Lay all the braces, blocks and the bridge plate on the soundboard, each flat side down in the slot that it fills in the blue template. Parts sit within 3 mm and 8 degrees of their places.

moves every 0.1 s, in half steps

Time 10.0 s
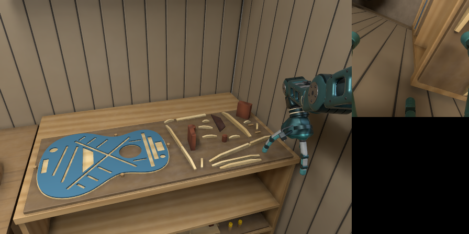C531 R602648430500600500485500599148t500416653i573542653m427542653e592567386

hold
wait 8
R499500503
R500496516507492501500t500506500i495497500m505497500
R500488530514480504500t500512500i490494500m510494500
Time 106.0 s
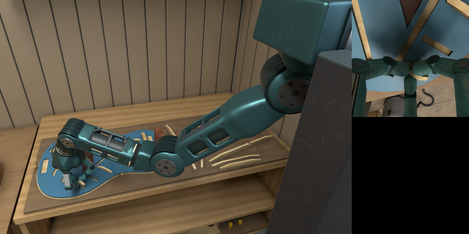C531 R419659406505600506588498452008t500490637i511506637m488507637e496612383

Ri491498494m509496493
Ri491498494m509496493
R500502500500500504500i491498494m509496493
R500502500499502507500i491498494m509496493
R503504501498502505500i491498494m509496493
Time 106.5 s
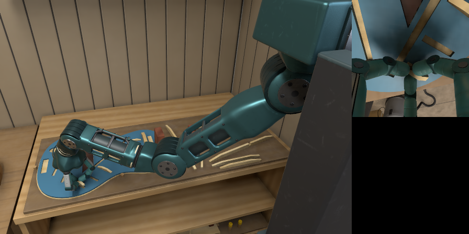C531 R419660406503600505587500451008t500490637i511506637m488507637e498613383

R501504502500500504500i491498494m509496493
R500506500i491498494m509496493
R500508500i491498494m509496493
R500508500i491498494m509496493
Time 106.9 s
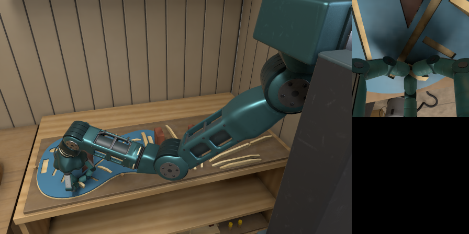C531 R419661406501600506587502451008t500490637i511506637m488507637e499614383

R500508500i491498494m509496493
Ri491498494m509496493
Ri491498494m509496493
Ri491498494m509496493
Rt500502498i491498494m509496493
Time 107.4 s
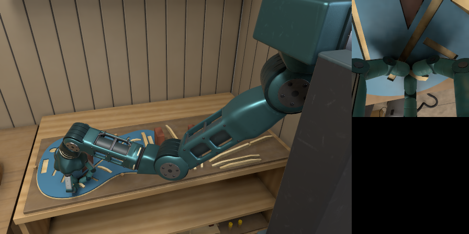C531 R419662406501600506587502451008t500490637i511506637m488507637e499615383

Rt500502499i493498496m507497496
Rt500501500i498499499m503499499
Rt500499500i501500500m499500500
Rt500498500i501501500m499501500
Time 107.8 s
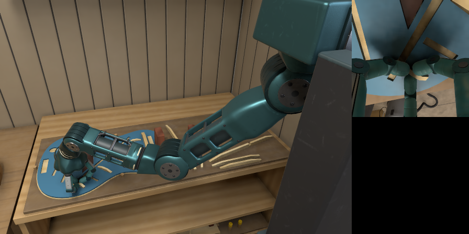C531 R419662406501600506587502451008t500489637i511506637m488507637e499615383

Rt500497500i502501500m498501500
Rt500497500i503502500m497502500
Rt500493500i505503500m495503500
Rt500493500i505503500m494503500
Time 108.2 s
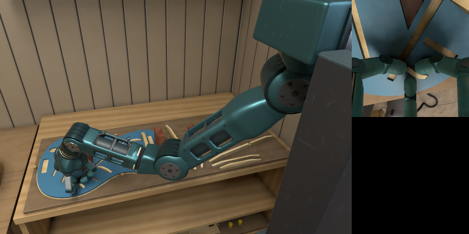C531 R419662406501600506587502451016t500485637i514508637m485509637e499615383

hold
hold
R500498500
R498488497
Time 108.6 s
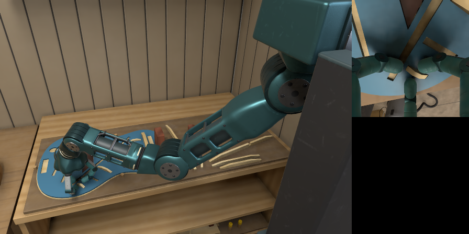C531 R419661406501600505587502451025t500480637i518510637m481511637e499615383

R499476498
R520466519499504494500m501499500
R548462545496512484500
R572460568495520478500
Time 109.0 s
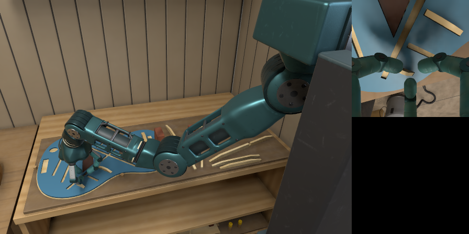C531 R426654412508600503584495446024t500480637i518510637m482511637e498614386

R589458583494526473500
R600456589498530471500
R603456591499534473500
R606460592502540474500
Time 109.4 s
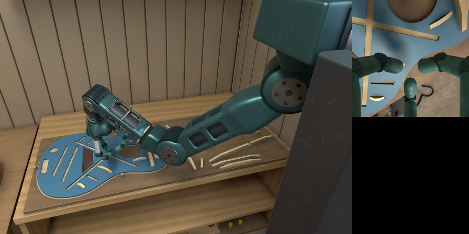C531 R448645431526596497567480428024t500480637i518510637m482510636e500613395

R608464591503544476500
R610468588504546477500
R612470587506548478500
R615474583507552480500
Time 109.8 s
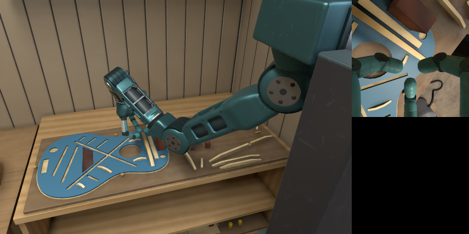C531 R472638449538592488534474410024t500480637i518510637m482510636e504611407

R616480577511554483500
R621486574512556484500
R623494574515556485500
R623500569516558487500
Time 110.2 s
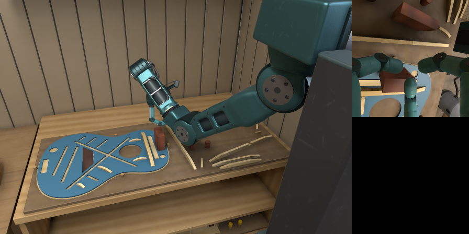C531 R499635465541589479491481402024t500480637i518510637m482510636e513612417

R624504566517560489500
R624508564520562491500
R624512559521564493500
R626514554522566495500
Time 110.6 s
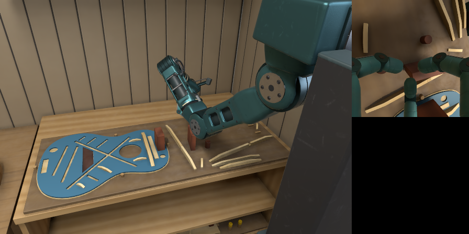C531 R526637478533590473445496416024t500480637i518510637m482510636e525613426

R624516550525568495500
R622516547526568497500
R623516544527568499500
R625518540529568502500
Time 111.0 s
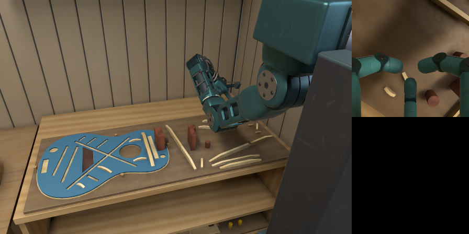C531 R552641488521595477411509456024t500480637i518510637m482510636e539612433

R625522536529566502500
R624522534528566505500
R620522532528564510500
R611522527526558511500
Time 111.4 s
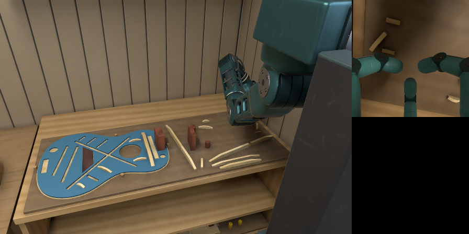C531 R579646495507599491400507505024t500480637i518510637m482510636e556610438

R597522522522548511500
R571518516517530509500
R544514510510516506500
R521508504
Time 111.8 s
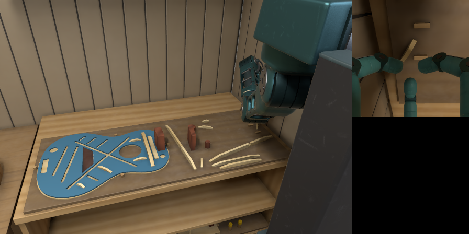C531 R592650498500600500403500526024t500480637i518510637m482510636e567608439

R505502502
hold
hold
R498508501
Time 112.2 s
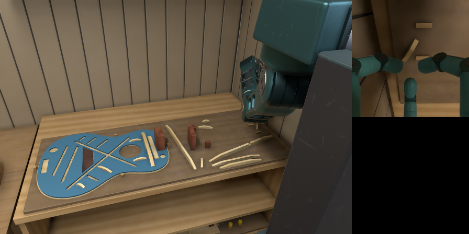C531 R593650499500600500403500526024t500480637i518510637m482510636e567608439

R497518499500498500500
R497530499
R498538501
R500540500
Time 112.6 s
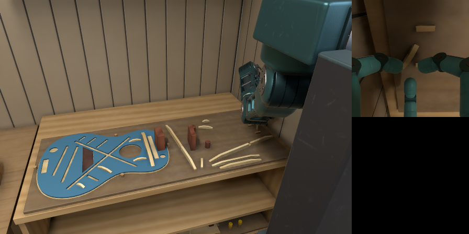C531 R592657499500600500403500525024t500480637i518510637m482510636e567609438

R500536500
R500526500
R500514500
R500508500
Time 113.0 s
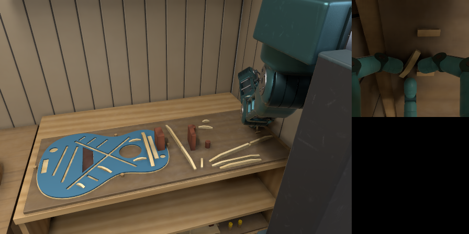C531 R592662499500600500403500525024t500480637i518510637m482510636e567610438

hold
R500502500
hold
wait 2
Rt500505500i495497500m504498500
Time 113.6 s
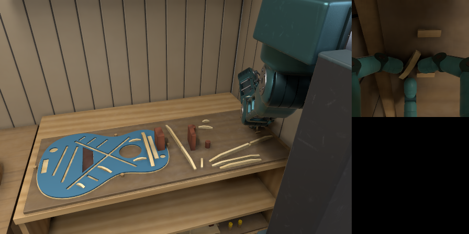C531 R592663499500600500403500525024t500480637i518510637m482510636e567610438

hold
Rt500505500i495497500m504497500
Rt500504500i495497500m504497500
Rt500504500i495497500m504497500
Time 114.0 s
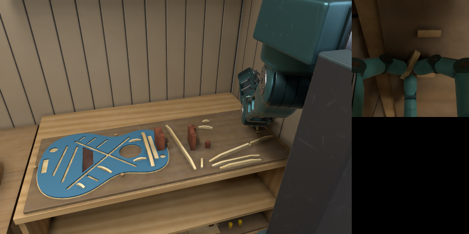C531 R592663499500600500403500525012t500486637i512507637m487508637e567610438

Rt500499499i499500499m505497499
Rt500501498i498499497m502499498
Rt500504497i495497496m504498496
Rt500507496i493496495m505497495
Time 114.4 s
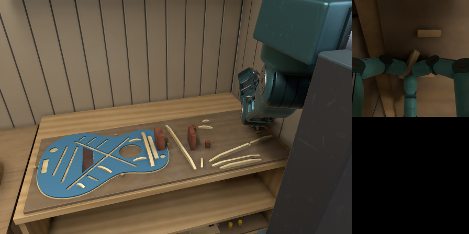C531 R592663499500600500403500525010t500485636i510506636m489506636e567610438

Ri494496496
R500496500t500506496i495497496m504497497
R500488500i495497497m503498498
R500478500m503498498
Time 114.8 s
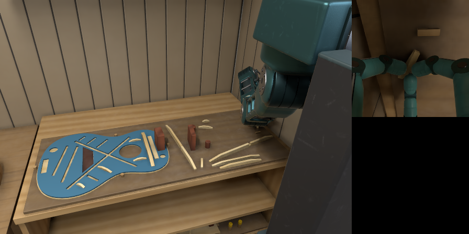C531 R592661499500600500403500525009t500485637i510506636m490506635e567610438

R500468500
R500470500
Ri496496496m503497497
R500496500i496496496m503497498
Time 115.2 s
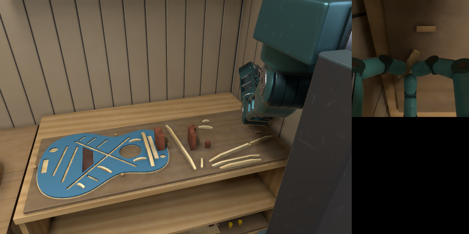C531 R592656499500600500403500525009t500485637i510506636m490506635e567609438

Ri496496497m502497498
Ri496496497m502497498
R497496502503504498500i496495497m502497498
R490488506511510496500i496495497m502497498
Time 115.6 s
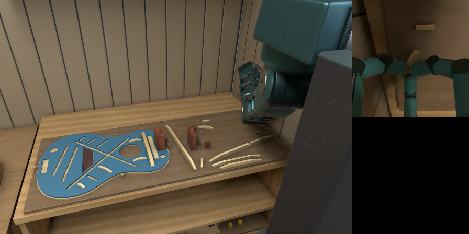C531 R592656499500600501404500526008t500485637i510506636m490506635e567609438

R483482511527524494500i496495497m502497498
R479484521544540492500i497495496m502497498
R477486524554554495500i497495496m502497498
R478488526560560501500i497495496m501497498
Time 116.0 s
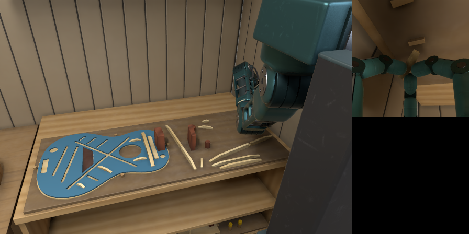C531 R588652504509595529414493551008t500485637i509505636m490506635e563615433

R478488526560562505500i497495496m501497498
R479490523559564511500i497495497m501497499
R479490521556564519500i497495497m501497499
R477490517553564525500t500507495i497495497m501497499
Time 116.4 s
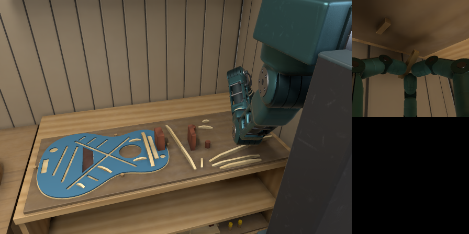C531 R584650510525576560448459574008t500485637i509505636m490506635e559621426

R479488516550564527500i498495497m501497499
R478488514547564531500i498495497m501497499
R478486514543566536500i498495497m500497499
R480488513538566540500i498495497m500497499
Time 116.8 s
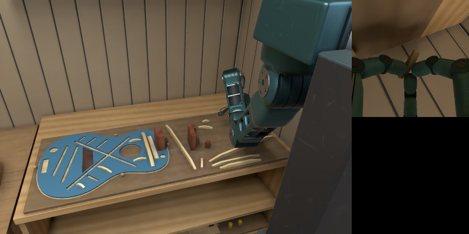C531 R579646514543560567505424565008t500485637i509505636m490506635e557622425

R480488513538566543500i498495497m500497499
R481488511534568545500i498495497m500496499
R480486509531570547500i498495497m500496499
R480486509526570547500i498495497m500496499
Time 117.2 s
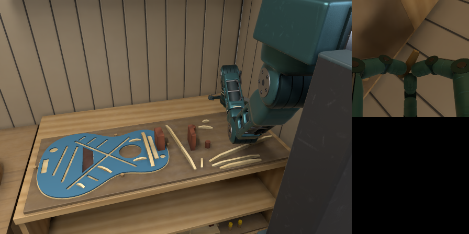C531 R574643516556561556557422528008t500485637i509505636m490506635e556620427

R480486509523570549500i498495497m500496499
R480486509519570551500i498495497m500496499
R480486509515572551500i498495497m500496499
R479486507513574552500i498495497m500496499
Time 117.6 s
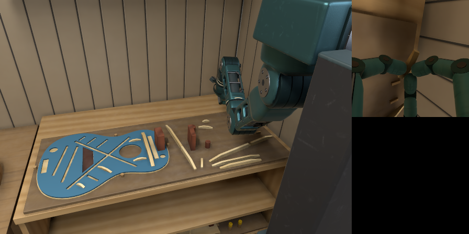C531 R570641518555576534584449479008t500485637i509505636m490506636e556615433

R479486507509574552500i498495497m500496499
R479488507503574551500i498495497m500496499
R479488507500576550500i498495497m500496499
R479488507498576549500i498495497m500496499
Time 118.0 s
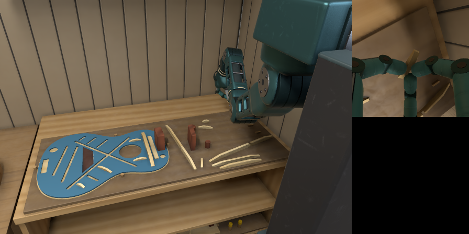C531 R564638519535593510571481432008t500485637i509505636m490506636e557608439

R477488508494572547500i498495497m500496499
R477490508489566543500i498495497m500496499
R481496506488552532500i498495497m500496499
R487502505491534521500i498495497m500496499
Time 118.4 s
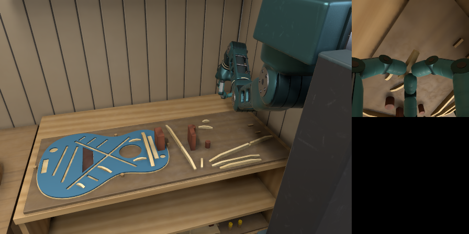C531 R560637520510599494541490409008t500485637i509505636m490506636e560600445

R492506502495518512500i498495497m500496499
Ri498495497m500496499
Ri498495497m500496499
Ri498495497m500496498
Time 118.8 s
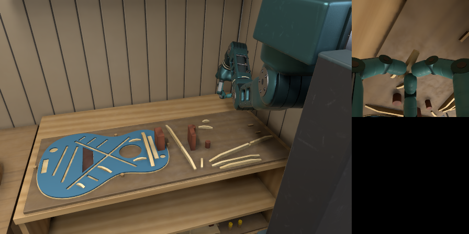C531 R558638520504600491534490406008t500485637i509505636m490506636e560599446

Ri498495497m500496498
Ri498495497m499496499 B497500501
Rt500508494i498495497m499496499 B487500506
Ri498495497m499496499 B473500513
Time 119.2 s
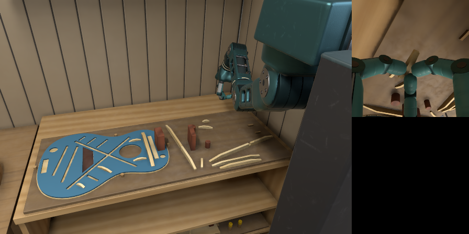C531 R558639517504599490535490407008t500485636i509505636m490506635e561599444

Ri498495497m499496499 B460499520
Ri498495497m499496499 B450499525
R500494491i498495497m499496499 B443499527
Ri498495497m499496499 B440498528
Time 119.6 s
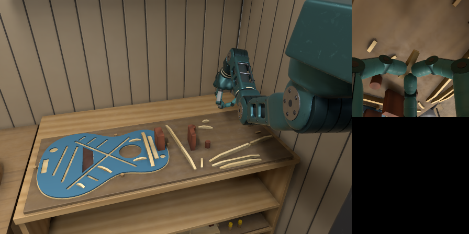C531 R553638494505600492542490410008t500485636i509505636m490506635e561599424

Ri498495497m499496499 B441498529
R499500503i498495497m499496499 B445499525
Ri498495497m499496499 B453499521
Ri498495497m499496499 B463499518
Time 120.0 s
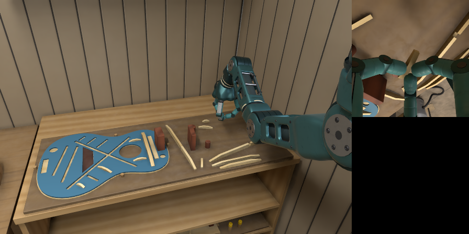C531 R549637470505600492549491413008t500485636i509505636m490506635e563599400

R500504504i498495497m499496499 B476500511
Ri498495497m499496499 B490500504
Ri498495497m499496499 B499500507
Ri498495497m499496499 B502500519
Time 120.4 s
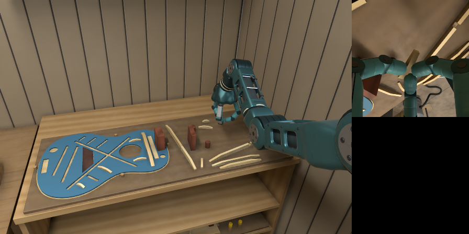C531 R547638467506600492551490415008t500485636i509505636m490506635e563600394

R497502502i498495497m499496499 B501500535
Ri498495497m499496499 B500500549
R496496493i498495497m499496499 B500500559
Ri498495497m499496499 B500500566
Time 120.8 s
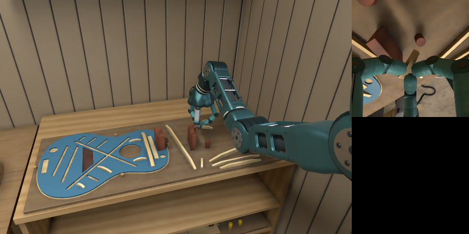C531 R525638460506600493562490422008t500485636i509505636m490506635e551599391

Ri498495497m499496499 B500500571
R499502503i498495497m500496499 B500500573
Ri498495497m500496499 B500500571
Ri498495497m500496499 B500500567
